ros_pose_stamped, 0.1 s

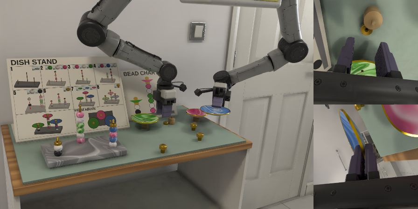R 122 -94 916, -64 63 -44, 31 -30 -90, 4. L 208 108 884, 0 0 -100, -100 -1 0, 38. Base. Camera -898 745 1304, 84 -46 -29, -46 -88 5
right_pose: {position: {x: 0.1220, y: -0.0941, z: 0.9161}, orientation: {x: -0.781, y: -0.329, z: 0.204, w: 0.489}}
right_gripper: {position: 0.0036}
left_pose: {position: {x: 0.2082, y: 0.1084, z: 0.8842}, orientation: {x: 0.711, y: -0.703, z: -0.002, w: 0.000}}
left_gripper: {position: 0.0377}
base: {forward: 0.0000, left: 0.0000, turn_left: 0.000}

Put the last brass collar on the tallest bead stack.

right_pose: {position: {x: 0.1219, y: -0.0940, z: 0.9162}, orientation: {x: -0.781, y: -0.330, z: 0.203, w: 0.489}}
right_gripper: {position: 0.0000}
left_pose: {position: {x: 0.2082, y: 0.1084, z: 0.8792}, orientation: {x: 0.711, y: -0.703, z: -0.001, w: 0.000}}
base: {forward: 0.0000, left: -0.0002, turn_left: 0.000}
